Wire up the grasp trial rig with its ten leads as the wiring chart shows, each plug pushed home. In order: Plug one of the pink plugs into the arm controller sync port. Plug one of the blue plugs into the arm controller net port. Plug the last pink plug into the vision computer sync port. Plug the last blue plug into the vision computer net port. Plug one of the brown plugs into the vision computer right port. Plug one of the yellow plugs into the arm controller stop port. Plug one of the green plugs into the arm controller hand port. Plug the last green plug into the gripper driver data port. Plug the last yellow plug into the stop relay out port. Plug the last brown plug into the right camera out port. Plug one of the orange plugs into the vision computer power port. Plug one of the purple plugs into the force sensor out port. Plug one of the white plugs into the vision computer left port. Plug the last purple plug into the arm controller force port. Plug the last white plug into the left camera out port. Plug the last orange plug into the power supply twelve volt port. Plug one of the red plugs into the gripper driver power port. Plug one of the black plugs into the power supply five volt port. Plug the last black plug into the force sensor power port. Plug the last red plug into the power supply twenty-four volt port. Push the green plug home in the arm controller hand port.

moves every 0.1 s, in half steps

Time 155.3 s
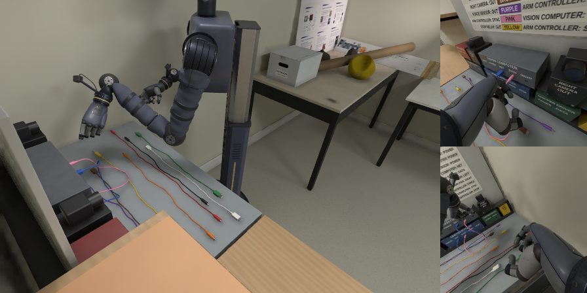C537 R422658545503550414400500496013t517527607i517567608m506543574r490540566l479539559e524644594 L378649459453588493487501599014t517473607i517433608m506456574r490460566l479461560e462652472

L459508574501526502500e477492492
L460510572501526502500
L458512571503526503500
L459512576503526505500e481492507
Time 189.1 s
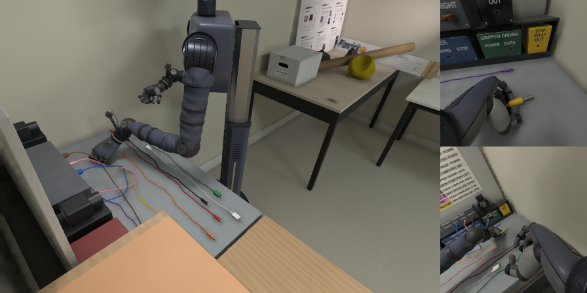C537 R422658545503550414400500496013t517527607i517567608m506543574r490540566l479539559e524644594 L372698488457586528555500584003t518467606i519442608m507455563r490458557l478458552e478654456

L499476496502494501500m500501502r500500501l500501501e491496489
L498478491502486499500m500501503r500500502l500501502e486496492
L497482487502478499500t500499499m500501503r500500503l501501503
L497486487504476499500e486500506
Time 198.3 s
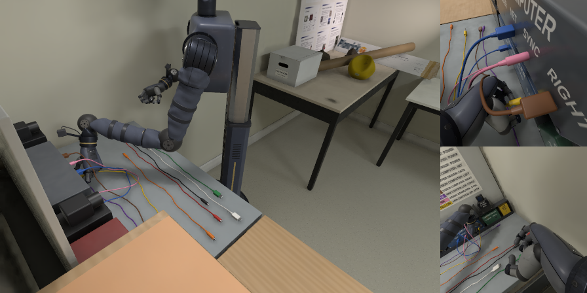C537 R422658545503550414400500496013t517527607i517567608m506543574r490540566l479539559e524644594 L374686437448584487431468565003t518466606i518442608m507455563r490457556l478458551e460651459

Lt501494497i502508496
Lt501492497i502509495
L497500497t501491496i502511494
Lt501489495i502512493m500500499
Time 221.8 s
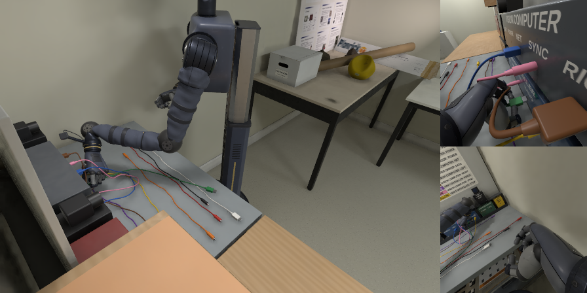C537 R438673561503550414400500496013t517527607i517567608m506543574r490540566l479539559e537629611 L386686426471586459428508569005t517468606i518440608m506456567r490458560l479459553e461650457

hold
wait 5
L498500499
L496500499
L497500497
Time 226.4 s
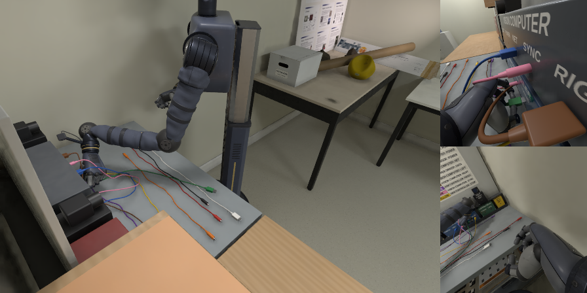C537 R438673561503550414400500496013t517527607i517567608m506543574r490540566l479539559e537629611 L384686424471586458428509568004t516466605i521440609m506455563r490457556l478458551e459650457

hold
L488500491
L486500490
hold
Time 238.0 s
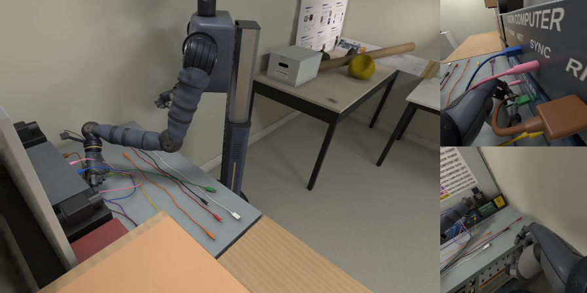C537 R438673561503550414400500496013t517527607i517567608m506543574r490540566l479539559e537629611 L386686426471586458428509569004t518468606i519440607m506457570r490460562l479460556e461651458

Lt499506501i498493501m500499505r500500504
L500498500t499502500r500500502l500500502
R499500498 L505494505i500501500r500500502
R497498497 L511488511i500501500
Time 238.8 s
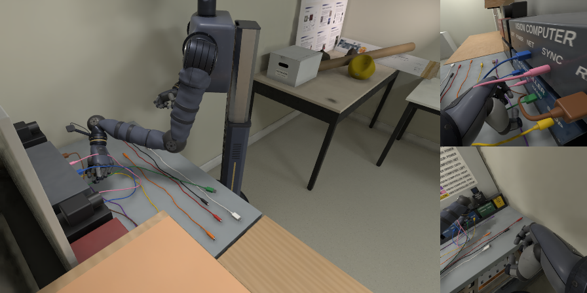C537 R437672560503551414400500497013t517527607i517567608m506543574r490540566l479539559e536630610 L389681433469586460430508571013t517473607i517433608m506456574r490460566l479461560e465652460

R492496492502504501500 L497474557501516502500
R492496492 L493472556501520504500
R492496490502502499500 L493472554501524504500
R494496490502502499500 L496472551503528505500
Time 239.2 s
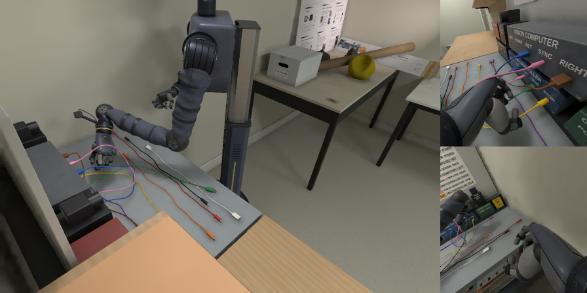C537 R435672558501552415400500499013t517527607i517567608m506543574r490540566l479539559e536631609 L388675445461586466441505581013t517473607i517433608m506456574r490460566l479461560e467653463

R492498492502502501500 L498474545502530507500
R492496492502502501500 L500476537502530507500
R492496492502504501500 L501478535503532505500
R490496491 L503478534503532505500
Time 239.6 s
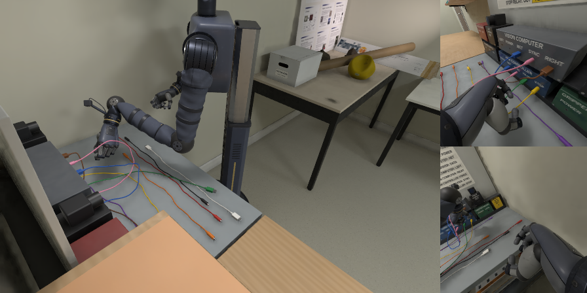C537 R433671556499553415400500501013t517527607i517567608m506543574r490540566l479539559e535632607 L387670455451584478462501592013t517473607i517433608m506456574r490460566l479461560e472654462

R491496489502502499500 L503478534502530507500
R492496490502502499500 L503478534502530507500e521500477
R492496490502504501500 L504480530503530505500
R492496492 L506480524505530505500
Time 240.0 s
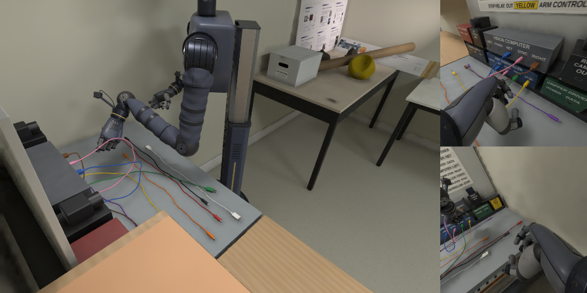C537 R431670553498555416400500503013t517527607i517567608m506543574r490540566l479539559e535634605 L387665463444582492484498599013t517473607i517433608m506456574r490460566l479461560e477654457

R492496492502502501500 L509484519504532507500
R492496492502502499500 L513486512502532507500
R492496490502502499500e495506495 L517488505503530505500e537490450
R492496490502502501500e493504502 L518490501503530505500
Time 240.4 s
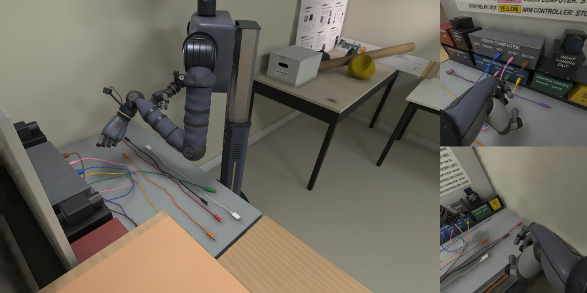C537 R429669552497556417400501505013t517527607i517567608m506543574r490540566l479539559e534635603 L390662466440580508508496600013t517473607i517433608m506456574r490460566l479461560e485653449

R490496491502502501500e495504505 L519490497502530507500
R490494491502504501500e493504502 L522492494504530507500
R492494492 L523494492505532505500
R492494492502502499500 L524494490503532505500
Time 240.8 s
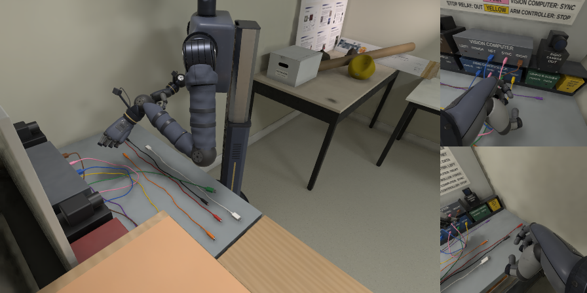C537 R427668550495557418400500507013t517527607i517567608m506543574r490540566l479539559e532636603 L395660466440577524531494595013t517473607i517433608m506456574r490460566l479461560e495648435

R492494490502502499500e495508488 L524494490502530507500
R492496490502502501500e495504496 L524496490502530507500
R492496492502502501500e494504500 L524494490503532505500
R492496492502504501500e494506498 L524494490503532505500
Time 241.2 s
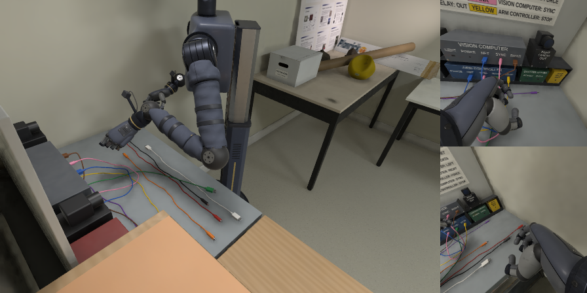C537 R425667548494558419400500508013t517527607i517567608m506543574r490540566l479539559e531638602 L400659464445574539553495585013t517473607i517433608m506456574r490460566l479461560e504636420

R492496490e494506498 L524494490504530507500
R491496489502502499500e492506498 L524496490504530507500
R490496491502502499500 L523494492503530505500
R492496492502502501500e493506496 L523496492503530505500
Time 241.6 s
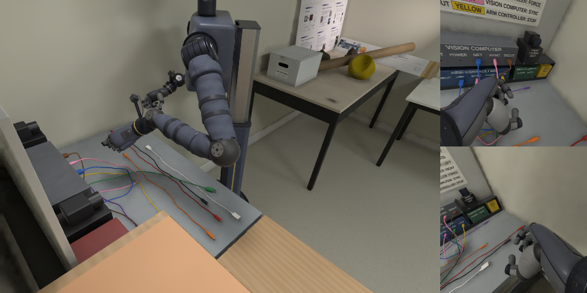C537 R423667545492559420401501510013t517527607i517567608m506543574r490540566l479539559e529639601 L406657463452570553571496570013t517473607i517433608m506456574r490460566l479461560e510620406

R492496492502502501500e494506500 L523496492502530507500
R492496492502504501500e492506500 L523494492502532507500
R492496490 L523494492503532505500
R492496490502502499500e491506495 L521494491505530505500
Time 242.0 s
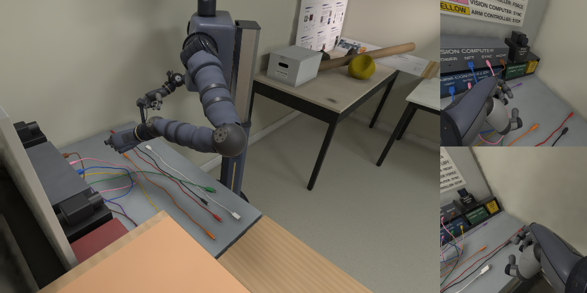C537 R422666543490560421401500512013t517527607i517567608m506543574r490540566l479539559e528640600 L411656462463567564586498551013t517473607i517433608m506456574r490460566l479461560e512602397

R492496492502502499500 L519496493505526505500
R493496494e491504504 L516496494503522505500
R495498495e491504510 L512496495501516502500
R497498497e493502511 L507498498499512502500
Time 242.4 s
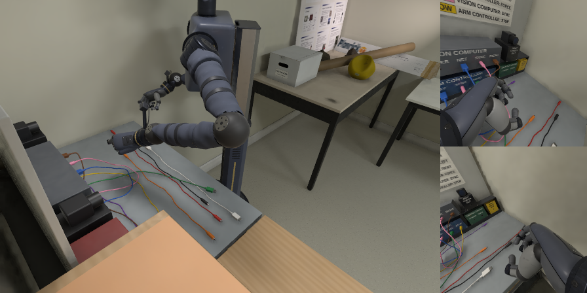C537 R420665542490561422401500513013t517527607i517567608m506543574r490540566l479539559e526641601 L415655460472565571593500536013t517473607i517433608m506456574r490460566l479461560e512593394

R498500499500502500500
hold
L502500501
hold
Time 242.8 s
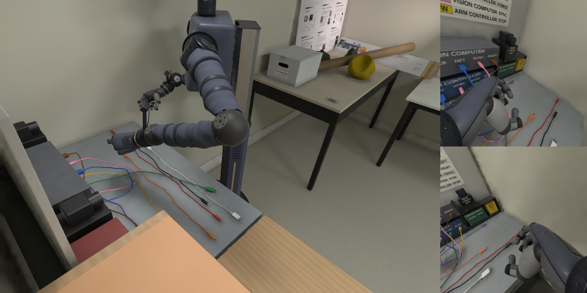C537 R420665541489561422401500514013t517527607i517567608m506543574r490540566l479539559e526641601 L416655460474565572594500534013t517473607i517433608m506456574r490460566l479461560e512592393

L500500500
Le505506504
Le514516508
Le520520512
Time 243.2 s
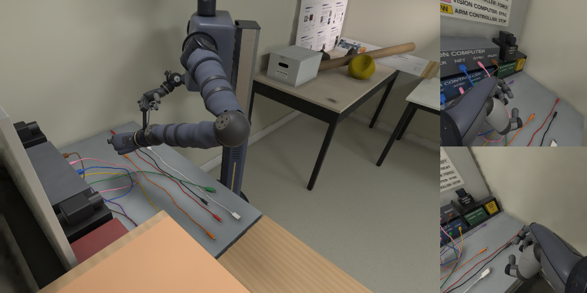C537 R420665542489561422401500514013t517527607i517567608m506543574r490540566l479539559e526642601 L415655460474565572594500534013t517473607i517433608m506456574r490460566l479461560e513594394

R500498500 Le519520514
Le519522514
Le521524516
Le520526518
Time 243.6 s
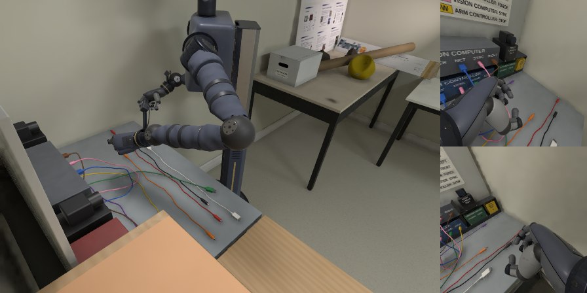C537 R420665542489561422401500514013t517527607i517567608m506543574r490540566l479539559e526642601 L416655460474565572594500534013t517473607i517433608m506456574r490460566l479461560e517599397

Le521528520
Le523532523
Le525536530
Le527542537
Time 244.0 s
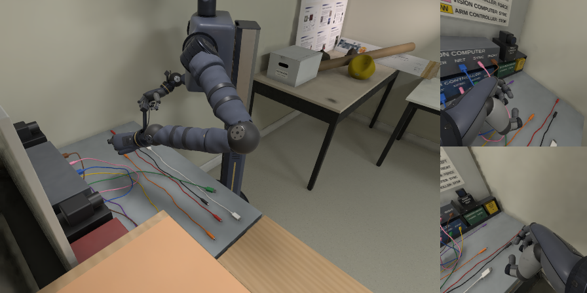C537 R420665542489561422401500514013t517527607i517567608m506543574r490540566l479539559e526642601 L416655460474565572594500534013t517473607i517433608m506456574r490460566l479461560e522606403

Le530548543
Le531558554
Le530566566
Le524570577
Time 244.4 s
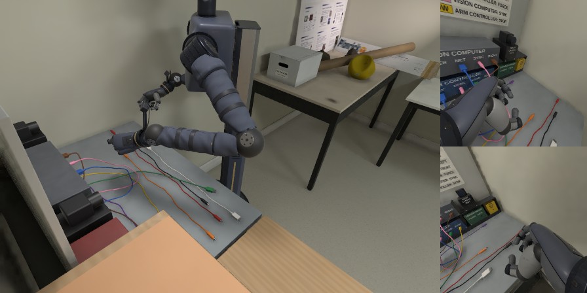C537 R420665541489561422401500514013t517527607i517567608m506543574r490540566l479539559e526642601 L416655460474565572594500534013t517473607i517433608m506456574r490460566l479461560e529618415

L500500500e517574590
Le508574598
Le501550571
hold
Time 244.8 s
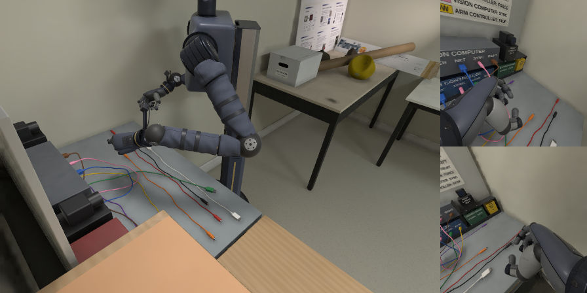C537 R420665542489561422401500514013t517527607i517567608m506543574r490540566l479539559e526641601 L416655460474564572594501534013t517473607i517433608m506456574r490460566l479461560e531632433

hold
hold
hold
hold
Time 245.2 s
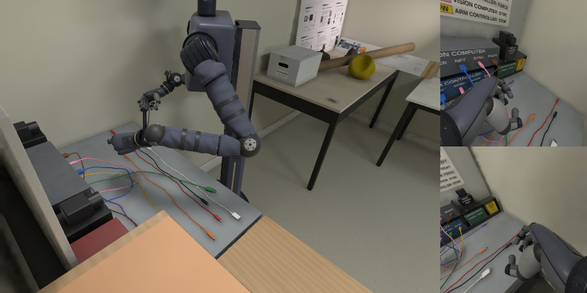C537 R420665541489561422401500514013t517527607i517567608m506543574r490540566l479539559e526641601 L416655460474565572594500534013t517473607i517433608m506456574r490460566l479461560e531633433

B500500504
B500500510
B500500517
B500500524
